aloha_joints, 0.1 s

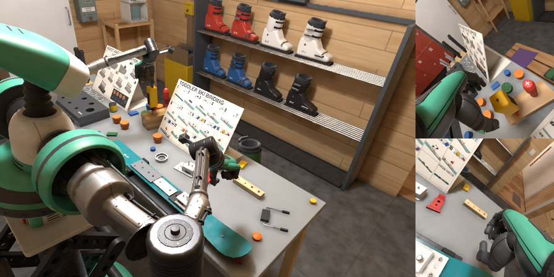R joints 44 94 -39 135 63 -60 50, 430 -298 177, 2 0 -100, 100 1 2, 6, tips 17 32 107, 18 63 108, 6 44 74, -10 40 66, -21 39 59. L joints 95 39 -73 64 44 -108 90, 629 380 256, 0 0 -100, -22 -97 0, 75, tips 16 -2 125, 21 -92 125, 4 -91 125, -12 -91 122, -28 -93 108. Torso joints 255. Base. Camera -129 -750 817, 61 57 -55, 71 -71 5
[1.658, 0.682, -1.271, 1.116, 0.761, -1.880, 1.570, 0.78, 0.016, -0.002, 0.125, 0.021, -0.092, 0.125, 0.004, -0.091, 0.125, -0.012, -0.091, 0.122, -0.028, -0.093, 0.108, 0.771, 1.634, -0.685, 2.351, 1.095, -1.045, 0.876, 0.07, 0.017, 0.032, 0.107, 0.018, 0.063, 0.108, 0.006, 0.044, 0.074, -0.010, 0.040, 0.066, -0.021, 0.039, 0.059, 0.255, 0.000, 0.000, 0.000]

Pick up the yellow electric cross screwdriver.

[1.648, 0.652, -1.274, 1.056, 0.744, -1.864, 1.596, 0.75, 0.015, -0.002, 0.125, 0.021, -0.091, 0.125, 0.004, -0.089, 0.125, -0.013, -0.091, 0.122, -0.028, -0.092, 0.108, 0.771, 1.634, -0.685, 2.352, 1.096, -1.045, 0.876, 0.06, 0.017, 0.032, 0.107, 0.018, 0.063, 0.107, 0.006, 0.044, 0.075, -0.010, 0.040, 0.066, -0.022, 0.039, 0.060, 0.255, 0.000, 0.000, 0.000]
